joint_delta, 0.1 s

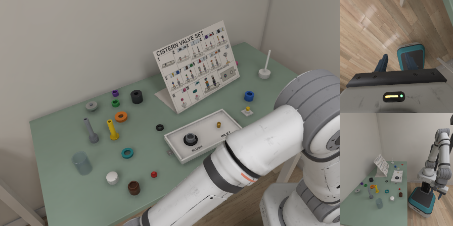R joints -20 20 112 0 47 27, 502 163 915, 0 0 -100, -13 -99 0, 48. Torso joints 430. Base. Camera 411 322 1627, 7 -71 -70, -100 -3 -7

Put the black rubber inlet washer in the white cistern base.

R568487527498486466500
